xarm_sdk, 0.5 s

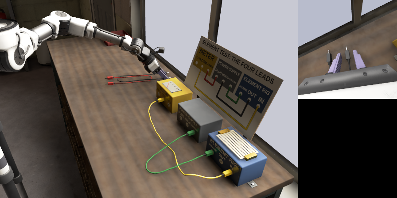R 929 35 19, 60 -24 -77, -37 -93 0, 36. Base. Camera 221 -979 671, 43 72 -54, 85 -52 0
arm.set_servo_cartesian([929.1, 34.5, 19.2, 179.8, -39.9, -21.6])
arm.set_gripper_position(278)
base.move(0.0, 0.0, 0.0)

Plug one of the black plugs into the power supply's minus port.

arm.set_servo_cartesian([929.1, 34.5, 18.7, 179.9, -39.9, -21.6])
arm.set_gripper_position(0)
base.move(0.2, -0.1, 0.0)
